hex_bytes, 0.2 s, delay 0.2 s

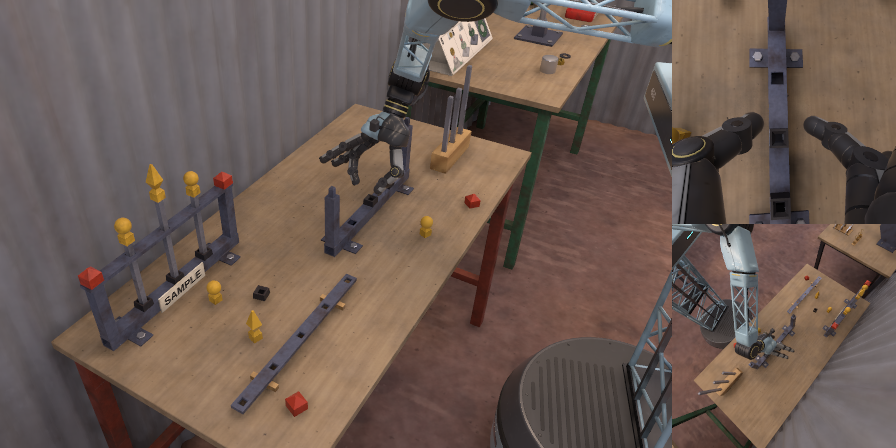R 83 856 1275, -34 84 -41, -82 -5 58, 43, tips 0 -34 176, 30 124 158, 0 32 178, -30 120 161. Base. Camera 964, 0 61 79, 100 0 0

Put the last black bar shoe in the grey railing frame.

A417F572875A7FC8EBB308008008008008008008008008008007EF80F800800800
